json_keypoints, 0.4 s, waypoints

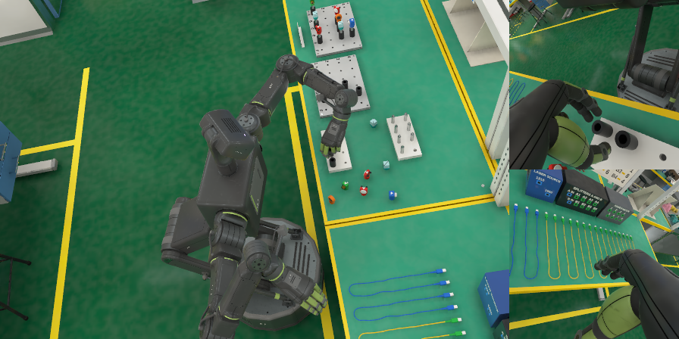R 318 -402 332, 0 0 -100, 94 -34 0, 96, tips 15 -12 123, 21 106 124, 4 106 125, -13 107 122, -28 104 102. L 328 253 92, 0 0 -100, 45 89 0, 36, tips 15 -21 125, 24 -73 125, 6 -72 125, -10 -40 66, -22 -39 59. Camera 519 -871 1750, -24 51 -83, 97 15 -19
{"right": {"points": [317.3, -402.1, 451.5, 263.2, -382.4, 331.3, 372.2, -422.0, 331.7], "thumb": [15.0, -12.0, 123.1], "index": [21.1, 105.7, 124.2], "middle": [4.0, 106.2, 125.3], "ring": [-12.5, 106.7, 121.6], "little": [-28.1, 104.4, 102.2]}, "left": {"points": [327.9, 252.1, 211.8, 340.3, 277.8, 91.9, 315.1, 227.4, 91.7], "thumb": [15.2, -21.2, 124.6], "index": [23.6, -72.7, 125.0], "middle": [6.3, -72.5, 124.7], "ring": [-9.6, -40.2, 65.9], "little": [-21.5, -38.6, 59.4]}}

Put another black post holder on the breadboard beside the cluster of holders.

{"right": {"points": [317.5, -402.4, 451.4, 263.4, -382.6, 331.2, 372.4, -422.2, 331.6]}, "left": {"points": [333.2, 226.7, 198.6, 347.4, 250.5, 78.5, 318.6, 201.9, 78.8], "thumb": [15.4, -21.2, 124.7], "index": [23.6, -72.6, 125.0], "middle": [6.4, -72.4, 124.7], "ring": [-9.6, -40.2, 65.4], "little": [-21.1, -38.4, 59.4]}}
